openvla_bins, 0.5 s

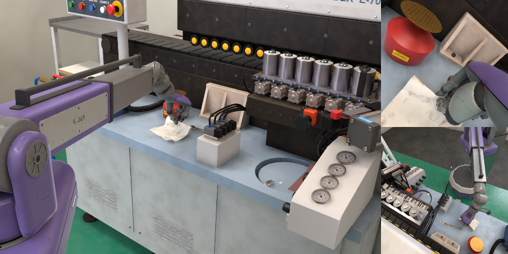R -48 -20 1485, -2 91 41, 79 -24 56, 0, tips 17 45 119, 24 57 121, 6 55 121, -8 28 65, -17 31 57. Camera 669, 2 -91 -41

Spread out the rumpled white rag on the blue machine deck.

125 139 132 132 130 124 2 128 128 128 128 128 128 128 128 128 128 128 128 128 128 128
